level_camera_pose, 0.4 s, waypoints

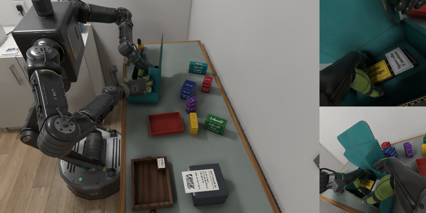R -100 644 802, -9 42 90, 99 0 10, 90, tips 15 -5 124, 21 100 125, 4 99 126, -13 100 122, -28 99 105. L -60 772 926, 0 99 -10, -100 1 4, 54, tips 15 1 125, 15 -94 126, 6 -43 74, -10 -41 66, -22 -39 60. Base. Camera 789, 1 72 69, 100 -1 0
R475661451491542590599500510090t500500500i500500500m500500500r500500500l500500500 L485693482500599490400501504054t500500500i500500500m500500500r500500500l500500500 B500500500

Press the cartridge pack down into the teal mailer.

Rt500501500i501499499 L485694482500599490400500504055t499500500m500500501
